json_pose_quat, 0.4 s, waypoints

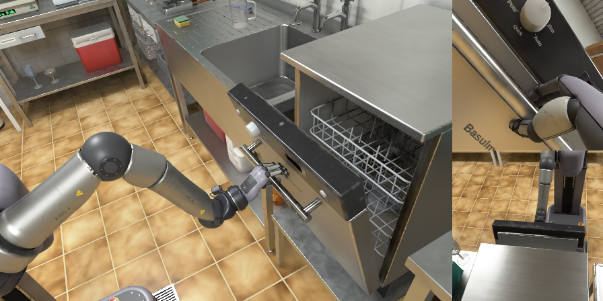R 678 -158 120, 89 0 -45, 45 0 89, 15, tips 13 25 104, 18 53 106, 4 52 105, -10 53 102. Camera 365 -658 717, 26 72 -64, 89 -44 -13
{"arm": {"position": [0.678, -0.158, 0.120], "rotation": [0.369, 0.601, 0.604, 0.370], "gripper": 0.015, "thumb": [0.013, 0.025, 0.104], "index": [0.018, 0.053, 0.106], "middle": [0.004, 0.052, 0.105], "ring": [-0.010, 0.053, 0.102]}}

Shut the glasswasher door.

{"arm": {"position": [0.714, -0.158, 0.140], "rotation": [0.343, 0.617, 0.620, 0.342], "gripper": 0.001, "thumb": [0.014, 0.037, 0.102]}}
